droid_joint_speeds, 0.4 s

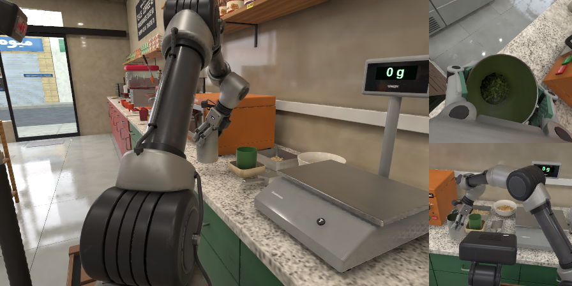R joints -54 36 76 38 57 97, 607 523 1018, -28 50 -82, 87 49 0, 88. Camera 215 -398 1255, 41 88 -25, 90 -43 -1

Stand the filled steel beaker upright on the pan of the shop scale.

[0.20, -0.38, 0.22, -0.08, 0.08, 0.19, 0.31]
